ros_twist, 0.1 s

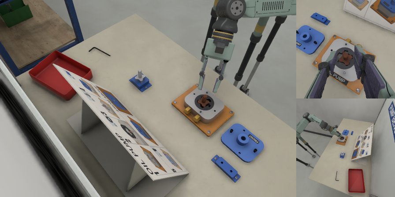R 722 311 119, 56 35 -75, 53 -85 0, 36. Base. Camera 1191 578 766, -36 -45 -82, -78 63 -1

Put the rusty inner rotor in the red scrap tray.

twist: {linear: {x: 0.026, y: 0.016, z: -0.080}, angular: {x: 0.00, y: 0.00, z: 0.00}}
gripper: {position: 0.036}
cmd_vel: {linear: {x: 0.000, y: 0.000}, angular: {z: 0.00}}
